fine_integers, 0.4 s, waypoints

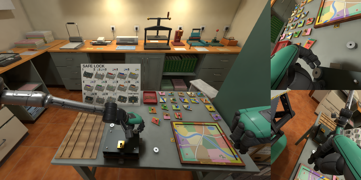R 296 -260 1081, 0 0 -100, -2 100 0, 0, tips 15 59 118, 24 48 125, 5 40 120, -10 42 60, -21 41 54. L 444 49 877, -1 0 -100, -66 75 1, 34, tips 15 -22 124, 24 -72 126, 6 -72 125, -10 -40 66, -21 -39 59. Base. Head 6 34. Camera 111 10 1393, 80 9 -60, 11 -99 -1
29585,-26004,108143,-385,31391,-34,0,1470,5927,11783,2401,4759,12472,514,3957,11977,-984,4151,5985,-2086,4095,5386,44364,4867,87657,11035,-29358,-62,3426,1511,-2227,12444,2363,-7150,12553,625,-7156,12524,-990,-4005,6573,-2100,-3926,5933,0,0,0,1095,5908

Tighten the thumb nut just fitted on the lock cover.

29622,-26024,108206,-380,31389,-45,0,1592,5493,11995,2199,4346,12289,602,4470,12294,-986,4151,5997,-2110,4097,5349,44519,4907,87806,19804,-24371,-46,3471,1523,-2185,12445,2341,-7172,12518,623,-7162,12521,-995,-3998,6541,-2068,-3932,5907,0,-3,-1,1095,5909
